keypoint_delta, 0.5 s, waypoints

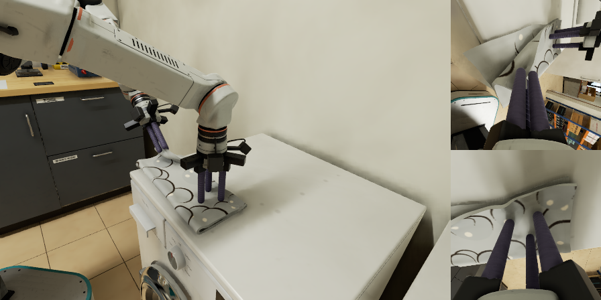R -15 377 509, 0 100 1, 96 0 -30, 40. L -170 339 684, 50 62 -61, 39 -79 -48, 8. Camera 406, 3 44 90, 100 -6 0

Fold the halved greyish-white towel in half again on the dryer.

R500503501495500500503500498 L518518529498504504502497499
